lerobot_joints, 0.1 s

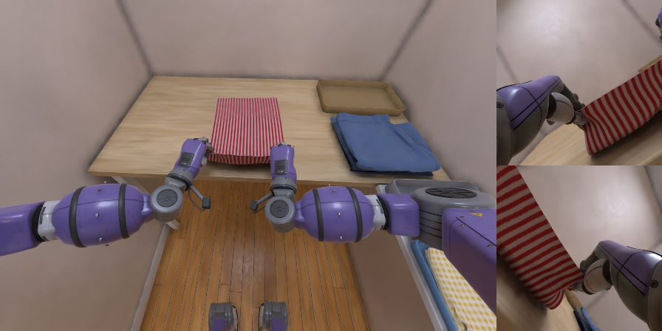R joints 72 35 -99 111 -45 -96 83, 515 -115 883, 75 -37 -55, 64 20 74, 0, tips 14 40 125, 25 47 125, 8 48 125, -10 43 56. L joints 69 53 -91 115 -49 -58 111, 526 126 883, 73 -16 -67, -65 14 -74, 0, tips 15 -41 126, 25 -50 125, 9 -52 127, -10 -43 56. Torso joints 441. Base. Head 0 54. Camera 155 0 1314, 58 0 -81, 0 -100 0
{"right_j1.pos": 72.0, "right_j2.pos": 34.6, "right_j3.pos": -98.8, "right_j4.pos": 110.5, "right_j5.pos": -45.5, "right_j6.pos": -95.8, "right_j7.pos": 82.8, "right_grip.pos": 0, "right_thumb_x.pos": 13.7, "right_thumb_y.pos": 40.2, "right_thumb_z.pos": 125.1, "right_index_x.pos": 25.4, "right_index_y.pos": 46.8, "right_index_z.pos": 124.6, "right_middle_x.pos": 7.8, "right_middle_y.pos": 47.9, "right_middle_z.pos": 125.4, "right_ring_x.pos": -9.9, "right_ring_y.pos": 43.0, "right_ring_z.pos": 55.9, "left_j1.pos": 69.4, "left_j2.pos": 53.2, "left_j3.pos": -90.9, "left_j4.pos": 115.0, "left_j5.pos": -49.5, "left_j6.pos": -58.4, "left_j7.pos": 111.1, "left_grip.pos": 0, "left_thumb_x.pos": 15.0, "left_thumb_y.pos": -40.6, "left_thumb_z.pos": 126.1, "left_index_x.pos": 25.1, "left_index_y.pos": -49.5, "left_index_z.pos": 125.5, "left_middle_x.pos": 8.7, "left_middle_y.pos": -52.0, "left_middle_z.pos": 126.8, "left_ring_x.pos": -10.1, "left_ring_y.pos": -42.9, "left_ring_z.pos": 55.7, "t1.pos": 440.6, "forward.pos": 0.0, "left.pos": 0.0, "turn_left.pos": 0.0, "pan.pos": -0.1, "tilt.pos": 54.3}

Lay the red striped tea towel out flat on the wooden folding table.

{"right_j1.pos": 70.1, "right_j2.pos": 34.3, "right_j3.pos": -99.6, "right_j4.pos": 110.6, "right_j5.pos": -47.4, "right_j6.pos": -97.1, "right_j7.pos": 83.2, "right_grip.pos": 0, "right_thumb_x.pos": 17.2, "right_thumb_y.pos": 63.7, "right_thumb_z.pos": 115.7, "right_index_x.pos": 20.2, "right_index_y.pos": 38.6, "right_index_z.pos": 120.8, "right_middle_x.pos": 4.8, "right_middle_y.pos": 37.6, "right_middle_z.pos": 119.8, "right_ring_x.pos": -9.9, "right_ring_y.pos": 42.3, "right_ring_z.pos": 55.7, "left_j1.pos": 67.1, "left_j2.pos": 53.6, "left_j3.pos": -91.3, "left_j4.pos": 115.6, "left_j5.pos": -52.1, "left_j6.pos": -59.7, "left_j7.pos": 111.9, "left_grip.pos": 0, "left_thumb_x.pos": 17.3, "left_thumb_y.pos": -67.8, "left_thumb_z.pos": 115.1, "left_index_x.pos": 20.4, "left_index_y.pos": -37.7, "left_index_z.pos": 120.4, "left_middle_x.pos": 5.0, "left_middle_y.pos": -39.4, "left_middle_z.pos": 119.8, "left_ring_x.pos": -10.1, "left_ring_y.pos": -42.6, "left_ring_z.pos": 55.9, "t1.pos": 440.6, "forward.pos": -0.1, "left.pos": 0.0, "turn_left.pos": 0.0, "pan.pos": -0.1, "tilt.pos": 54.2}
